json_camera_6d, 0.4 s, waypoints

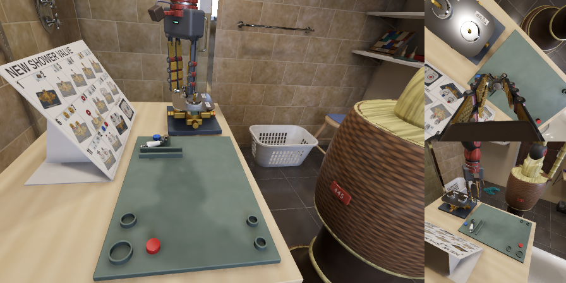R -80 -156 588, -8 86 51, 79 36 -49, 36. Camera 372, 8 -86 -51
{"arm": {"position": [-0.080, -0.156, 0.588], "rotation": [0.602, -0.364, 0.711, 0.795, 0.363, -0.486], "gripper": 0.036}}

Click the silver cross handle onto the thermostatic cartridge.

{"arm": {"position": [-0.058, -0.234, 0.708], "rotation": [0.551, -0.391, 0.737, 0.831, 0.336, -0.443], "gripper": 0.029}}
